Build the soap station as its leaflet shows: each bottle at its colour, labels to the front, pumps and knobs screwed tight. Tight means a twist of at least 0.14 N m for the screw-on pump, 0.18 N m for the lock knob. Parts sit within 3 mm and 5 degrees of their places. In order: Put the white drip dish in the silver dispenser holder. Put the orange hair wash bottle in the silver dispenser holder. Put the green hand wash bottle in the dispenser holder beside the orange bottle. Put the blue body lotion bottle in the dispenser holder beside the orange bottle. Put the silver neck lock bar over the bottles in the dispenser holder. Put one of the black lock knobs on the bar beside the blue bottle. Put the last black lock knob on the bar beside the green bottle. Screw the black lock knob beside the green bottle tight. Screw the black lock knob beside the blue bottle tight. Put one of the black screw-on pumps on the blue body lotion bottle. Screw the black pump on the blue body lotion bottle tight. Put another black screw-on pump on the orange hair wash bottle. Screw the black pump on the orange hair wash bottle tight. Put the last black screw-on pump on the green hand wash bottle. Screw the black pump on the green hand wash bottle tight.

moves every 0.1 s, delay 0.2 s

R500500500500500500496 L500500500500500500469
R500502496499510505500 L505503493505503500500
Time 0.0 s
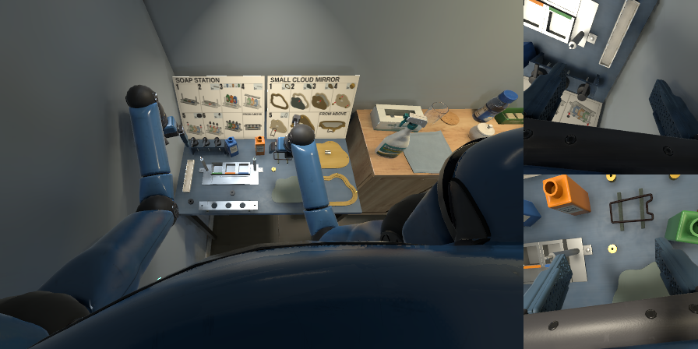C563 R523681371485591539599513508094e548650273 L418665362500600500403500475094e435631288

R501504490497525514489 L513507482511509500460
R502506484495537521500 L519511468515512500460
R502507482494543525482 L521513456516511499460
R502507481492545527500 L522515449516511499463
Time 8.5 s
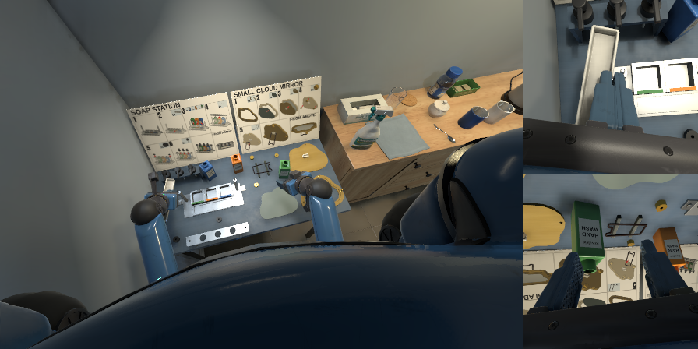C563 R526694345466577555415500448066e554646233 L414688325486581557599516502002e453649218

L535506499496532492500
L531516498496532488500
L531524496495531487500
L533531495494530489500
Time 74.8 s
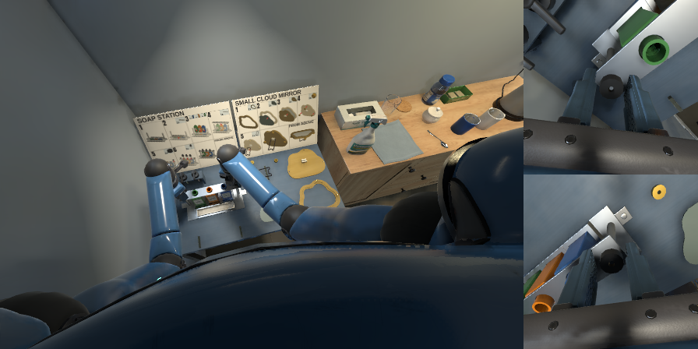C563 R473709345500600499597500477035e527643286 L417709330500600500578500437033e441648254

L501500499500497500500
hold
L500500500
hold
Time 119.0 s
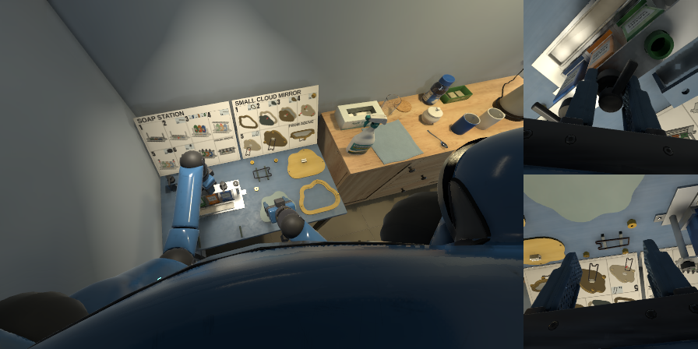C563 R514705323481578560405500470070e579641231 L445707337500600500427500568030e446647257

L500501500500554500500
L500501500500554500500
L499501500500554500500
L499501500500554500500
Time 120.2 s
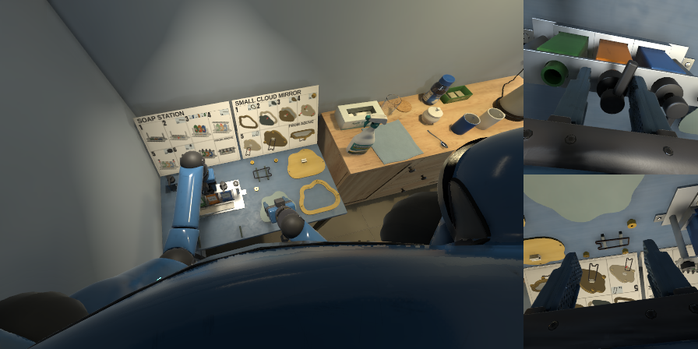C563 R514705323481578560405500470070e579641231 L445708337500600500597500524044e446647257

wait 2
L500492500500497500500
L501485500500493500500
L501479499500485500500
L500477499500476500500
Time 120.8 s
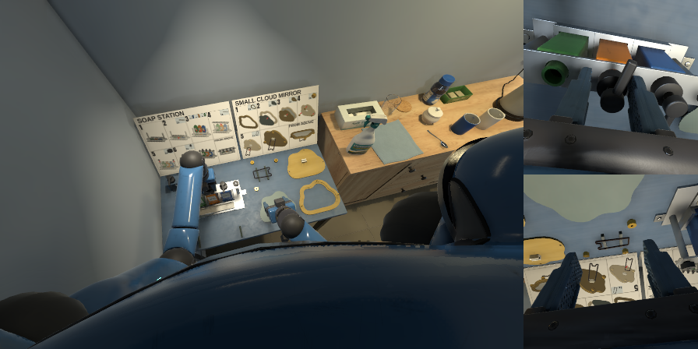C563 R514705323481578560405500470070e579641231 L445707337500600500597500525042e446647257

L500483500500461500500
L500492500499448500500
L500497500499443500500
L500499501500442500500
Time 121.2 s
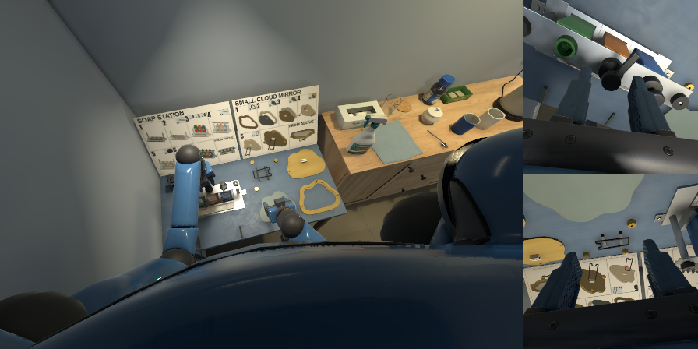C563 R514705323481578560405500470070e579641231 L445699337500600501586499551042e446647257

L500500500500442500500
L500500500500442500500
L500500500500442500500
L500500500499443500500
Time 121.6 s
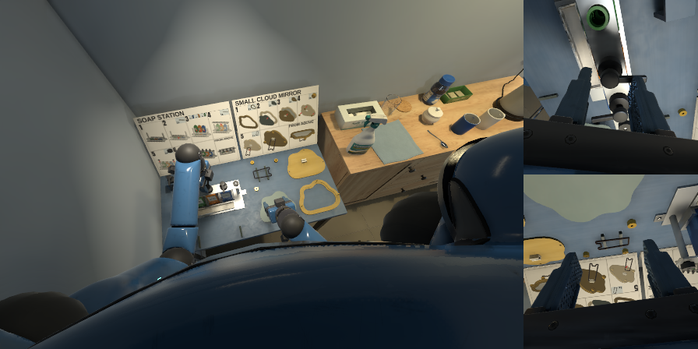C563 R514705323481578560405500470070e579641231 L445697337500600500505500600042e446647258

L500500500499442500500
L500499500500442500500
L500499500500442500500
L500500500500442500500
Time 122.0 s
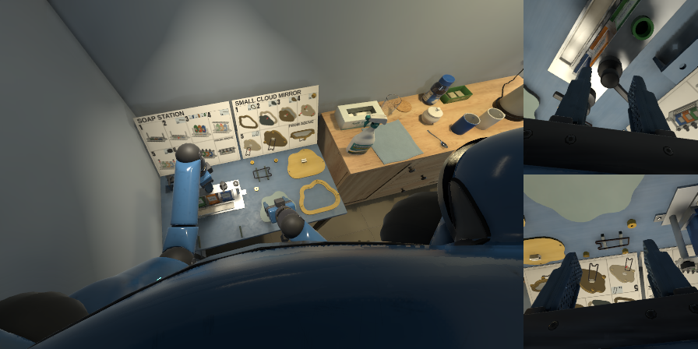C563 R514705323481578560405500470070e579641231 L445697337500600500426500567042e446647258

L500500500500442500500
L500500499500442500500
L500500499500442500500
L500500500500442500500
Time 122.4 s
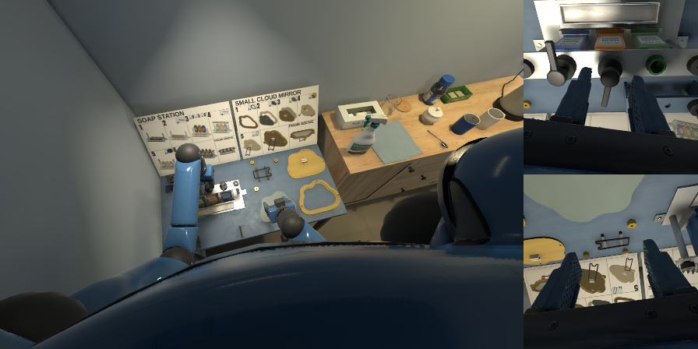C563 R514705323481578560405500470070e579641231 L445697337500600500401500484042e446647258

L500500500500442500500
L500500500500442500500
L500499500500442500500
L500499500500442500500
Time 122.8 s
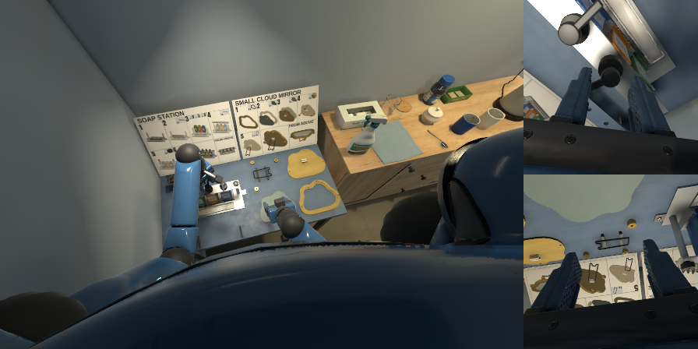C563 R514705323481578560405500470070e579641231 L445697337500600500450500414042e446647258

L500500500500442500500
L500500500500442500500
L500500500500442500500
L500501500500445500500
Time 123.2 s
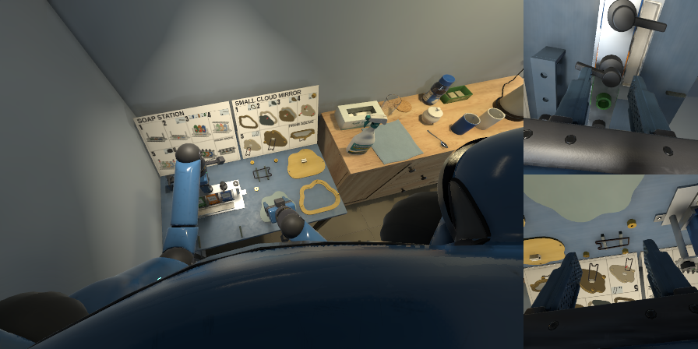C563 R514705323481578560405500470070e579641231 L445697337500600500536500407042e446647258

L500510500500456500500
L500520500500469500500
L500522499500482500500
L500518499500491500478
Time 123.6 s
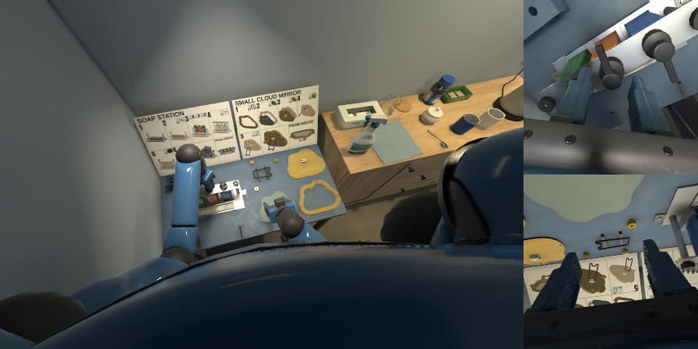C563 R514705323481578560405500470070e579641231 L445699337500600500592500460042e446647258

L500512500500496500500
L500506500
hold
hold
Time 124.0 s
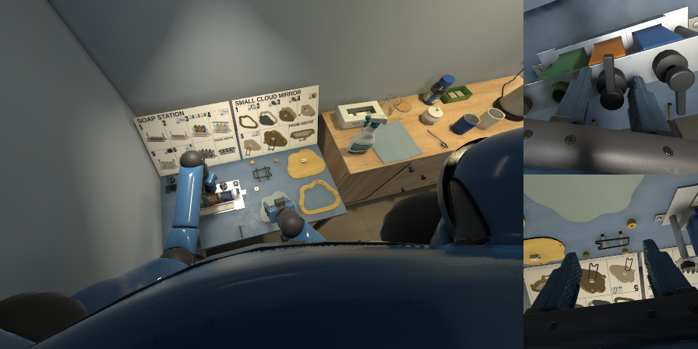C563 R514705323481578560405500470070e579641231 L445707337500600499598500478042e446647258

hold
hold
hold
L500500500500524500500
L500500500500549500500
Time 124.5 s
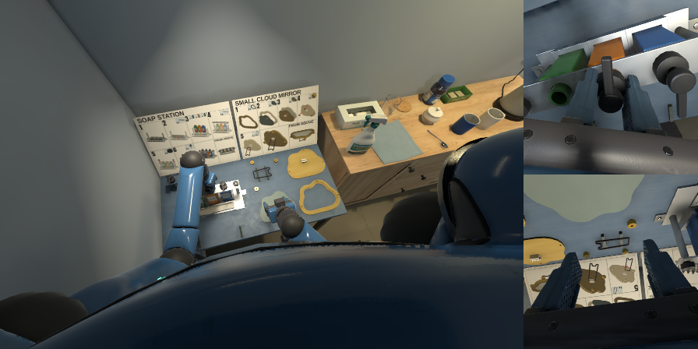C563 R514705323481578560405500470070e579641231 L445708337500600500598500478030e446647257

L500500500500558500500
L500500500500558500500
L500500500500558500500
L500500500500559500500
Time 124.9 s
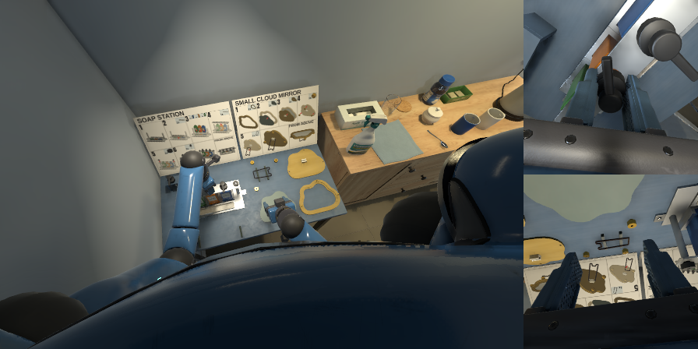C563 R514705323481578560405500470070e579641231 L445708337500600500560500420030e446647257

L499501500500559500500
L499501500500558500500
L499501500500558500500
L499501500500558500500
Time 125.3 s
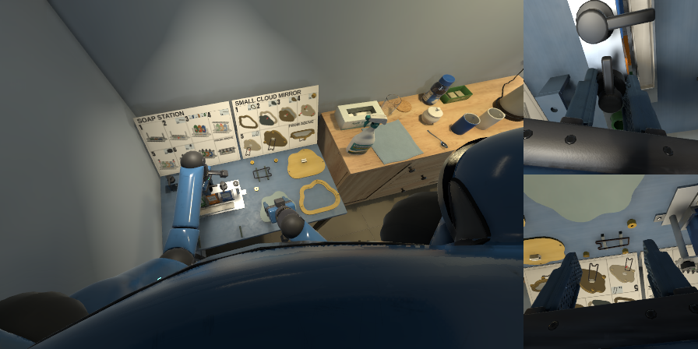C563 R514705323481578560405500470070e579641231 L445708337500600500476500403030e446647257

L500501500500558500500
L500501500500559500500
L499501500500559501500
L499500500500558500500
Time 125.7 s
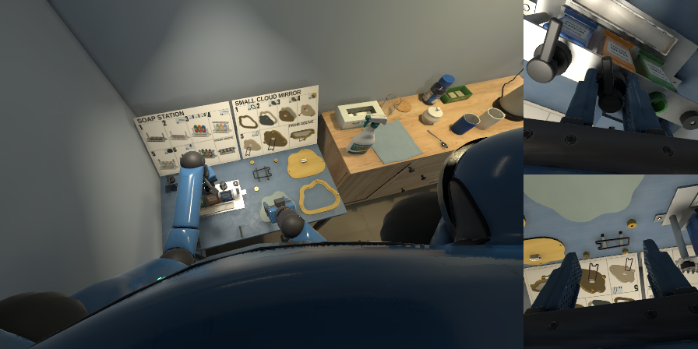C563 R514705323481578560405500470070e579641231 L445708337500600500409501458030e446648257

L499500500500558500500
L500501500500559501500
L500501500500559501500
L499500500500558500500
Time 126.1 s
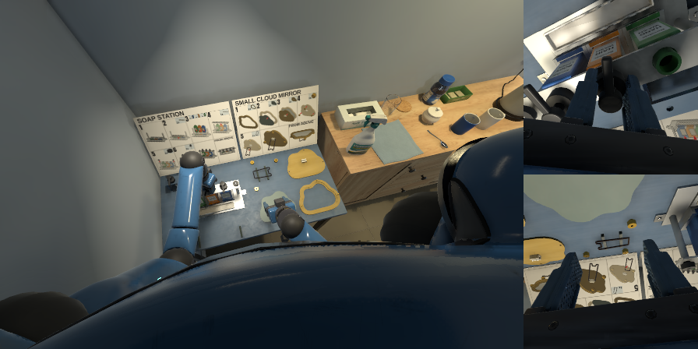C563 R514705323481578560405500470070e579641231 L445708337501600500411501545030e446647257

L499500500500558500500
L500500500500558500500
L500500500500558500500
L500500500501559500500
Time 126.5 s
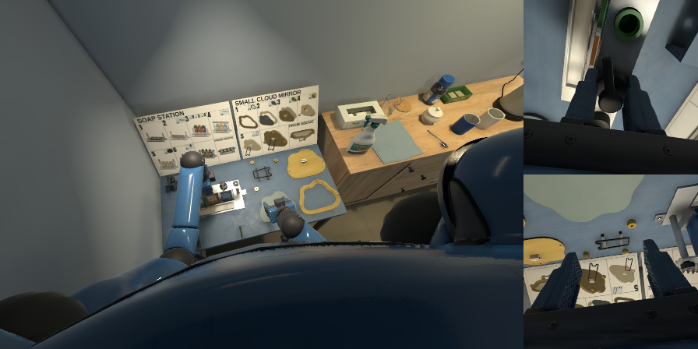C563 R514705323481578560405500470070e579641231 L445708337501600500478501598030e446647258

L500500500501559500500
L500501500500558500500
L500501500500558500500
L500500500500555500515
